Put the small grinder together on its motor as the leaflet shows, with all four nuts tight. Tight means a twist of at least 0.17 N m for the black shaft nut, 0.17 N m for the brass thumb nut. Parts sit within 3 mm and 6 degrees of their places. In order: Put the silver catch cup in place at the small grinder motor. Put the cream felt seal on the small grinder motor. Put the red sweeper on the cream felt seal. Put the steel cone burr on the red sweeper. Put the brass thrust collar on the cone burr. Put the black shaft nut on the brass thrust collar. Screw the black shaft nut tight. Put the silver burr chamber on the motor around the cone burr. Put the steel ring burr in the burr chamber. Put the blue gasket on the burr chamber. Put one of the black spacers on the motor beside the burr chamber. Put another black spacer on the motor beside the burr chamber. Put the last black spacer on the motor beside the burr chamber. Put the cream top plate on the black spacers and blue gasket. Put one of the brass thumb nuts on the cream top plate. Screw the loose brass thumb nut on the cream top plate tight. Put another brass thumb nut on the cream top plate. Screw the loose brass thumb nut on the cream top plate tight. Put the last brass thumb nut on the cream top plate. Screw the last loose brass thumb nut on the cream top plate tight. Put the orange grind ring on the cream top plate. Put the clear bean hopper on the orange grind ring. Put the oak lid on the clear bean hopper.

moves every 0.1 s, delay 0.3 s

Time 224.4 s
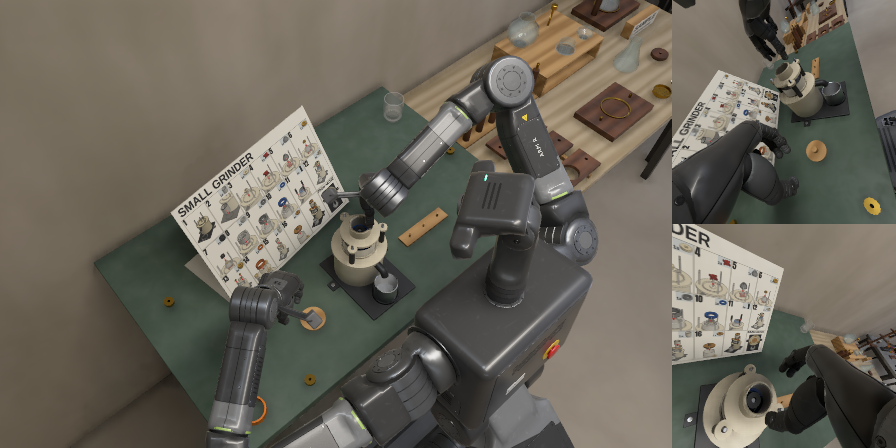C555 R518763446500600500493500600061t515508625i524583626m506583626r490541559l478541553e578691464 L475777388499600500469500405030t516474623i523430625m506429624r490460565l479461559e457748294

R541486539500484500500r500500502 L512529473500520500500
R540486538500484500500r500500502e576524514 L511529474500520500500
R541487539500484500500r500500502l500500501e576529508 L511529474500520500500
R541487538500484500500e572534502 L511529476500519500500
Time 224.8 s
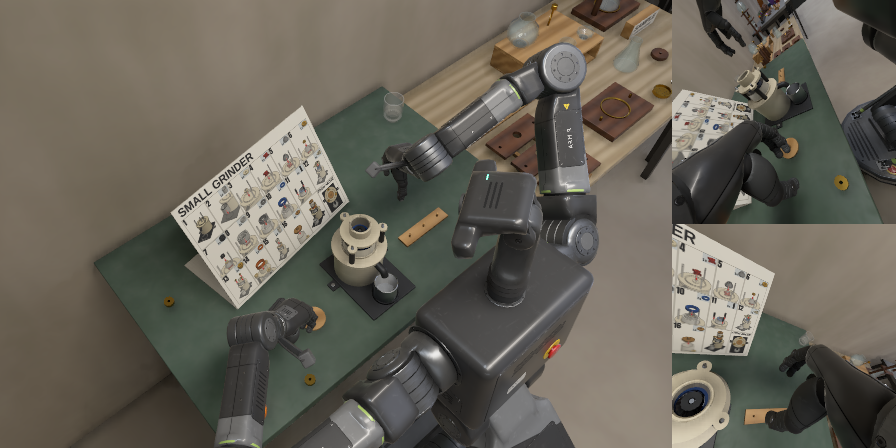C555 R534757461500600500472500596061t515509625i524584626m506584626r490541564l478540558e605693475 L479788378500600500445500416038t515480624i523427625m506427625r490460566l478460560e466733283

R541487539501484500500 L508530482500514500500
R541487539501484500500 L505528490500508500500
R540486539500484500500l501499501 L502519497
R539486538500484499500 L500510499
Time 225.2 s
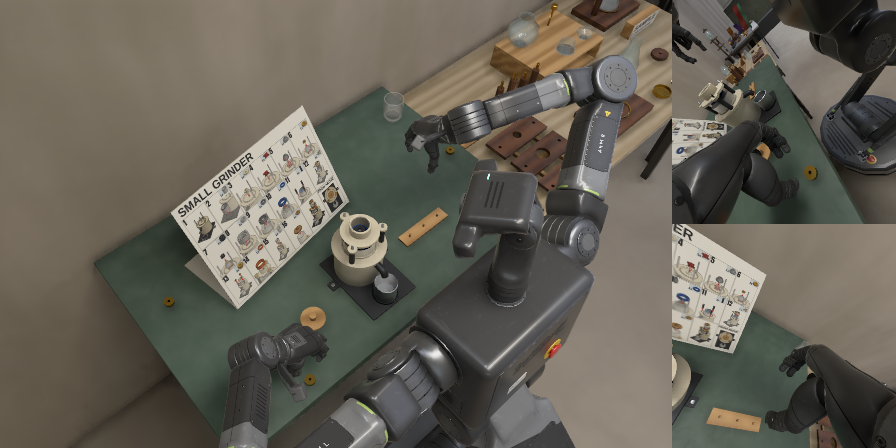C555 R550752475499600500452500588061t515509625i524584626m506584626r490541566l478540559e634704479 L483800368500600501426500433038t515480624i523427625m506427625r490460566l478460560e468728281

R534488533501486499500
R526492525501489500500
R515495515
L499500501
